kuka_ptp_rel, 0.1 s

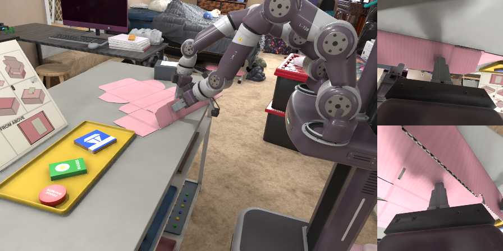R joints -12 48 15 64 4 45 -24, 588 -62 817, 12 8 -99, -55 83 0, 0. L joints -10 20 34 103 -15 -24 8, 549 79 851, 69 -23 -69, 32 95 0, 0. Torso joints 604. Base. Camera 287 979 1283, 20 -86 -47, -96 -27 10

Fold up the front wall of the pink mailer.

L: PTP_REL {A1 -0.15, A2 0.94, A3 -0.58, A4 -1.22, A5 -0.24, A6 0.84, A7 0.41}
